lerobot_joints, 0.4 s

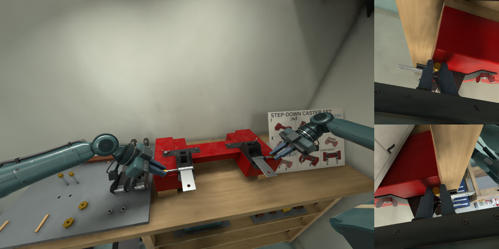R joints 76 86 -86 71 137 -89 76, 388 -484 141, 8 70 -71, -100 9 -2, 14. L joints 78 36 -86 103 106 -52 143, 433 -17 144, -6 -70 -71, 100 -8 -1, 14. Torso joints 433. Base. Head -15 31. Camera 116 -24 524, 83 -23 -52, -27 -96 0
{"right_j1.pos": 75.8, "right_j2.pos": 85.8, "right_j3.pos": -86.1, "right_j4.pos": 71.4, "right_j5.pos": 136.9, "right_j6.pos": -88.8, "right_j7.pos": 75.6, "right_grip.pos": 12, "left_j1.pos": 78.5, "left_j2.pos": 35.9, "left_j3.pos": -85.6, "left_j4.pos": 102.6, "left_j5.pos": 105.8, "left_j6.pos": -51.9, "left_j7.pos": 143.1, "left_grip.pos": 12, "t1.pos": 433.1, "forward.pos": 0.0, "left.pos": 0.0, "turn_left.pos": 0.0, "pan.pos": -15.4, "tilt.pos": 31.0}

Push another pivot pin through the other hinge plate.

{"right_j1.pos": 75.1, "right_j2.pos": 87.0, "right_j3.pos": -85.4, "right_j4.pos": 79.1, "right_j5.pos": 136.8, "right_j6.pos": -84.0, "right_j7.pos": 80.2, "right_grip.pos": 0, "left_j1.pos": 79.0, "left_j2.pos": 30.7, "left_j3.pos": -86.4, "left_j4.pos": 101.0, "left_j5.pos": 103.0, "left_j6.pos": -50.4, "left_j7.pos": 147.4, "left_grip.pos": 0, "t1.pos": 433.1, "forward.pos": 0.0, "left.pos": -0.2, "turn_left.pos": 0.0, "pan.pos": -15.4, "tilt.pos": 31.0}
